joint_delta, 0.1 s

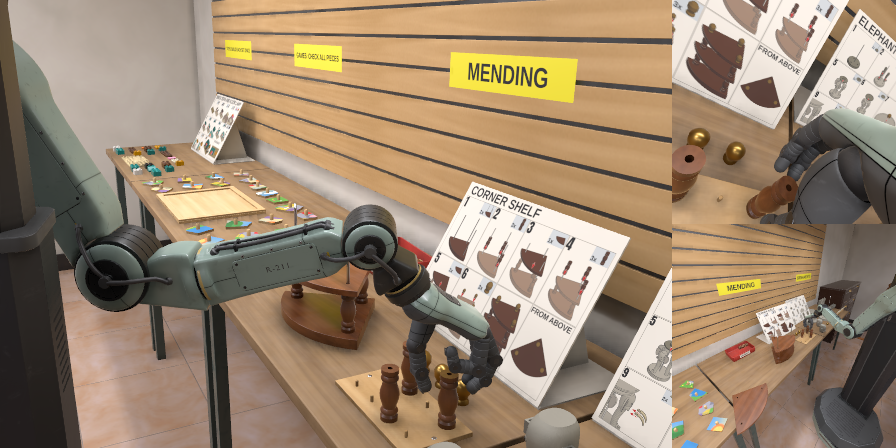R joints 106 23 83 7 -69 -12, -54 -633 83, 0 0 -100, -7 -100 0, 49, tips 19 22 148, 31 90 150, 9 90 150, -13 48 79. Torso joints 668. Base. Camera -854 -305 576, 94 -19 -29, -20 -98 0

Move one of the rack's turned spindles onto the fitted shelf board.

R500494480501528496501t500500500i500501500m500500500r500500500
